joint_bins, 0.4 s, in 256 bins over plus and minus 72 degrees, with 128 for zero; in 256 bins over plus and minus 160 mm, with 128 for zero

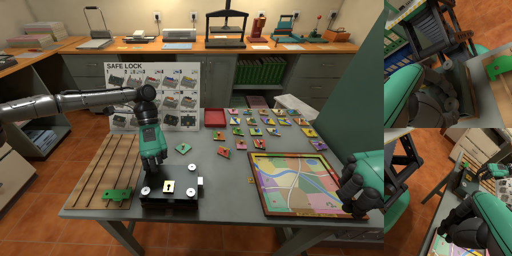R joints -2 63 28 133 112 -98 -50, 295 -262 1002, 0 0 -100, -3 100 0, 0, tips 15 59 118, 22 45 124, 5 40 120, -10 42 57, -22 41 52. L joints 97 40 -105 83 124 -94 -121, 437 177 877, 0 0 -100, 94 34 0, 17, tips 15 -29 124, 24 -61 126, 6 -62 125, -10 -40 59, -21 -40 53. Torso joints 244. Base. Head 6 34. Camera 142 10 1304, 75 9 -66, 11 -99 -1

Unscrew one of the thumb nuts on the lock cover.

127 128 128 128 127 128 127 0 129 133 126 128 127 127 128 126 127 128 128 127 128 128 128 127 147 129 143 133 158 170 5 128 128 128 128 128 128 128 127 129 127 127 128 128 127 127 130 128 128 128 128 128
